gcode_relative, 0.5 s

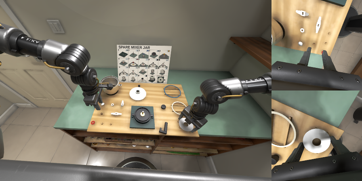R 380 -289 32, 0 0 -100, -81 -59 0, 83. L 416 223 145, 0 0 -100, -100 -1 0, 36. Base. Camera 128 4 616, 65 3 -76, 5 -100 0

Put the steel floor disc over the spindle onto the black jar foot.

T1 G91 G1 X4.4 Y31.0 Z46.0 A0.0 B0.0 C0.0 S73.3
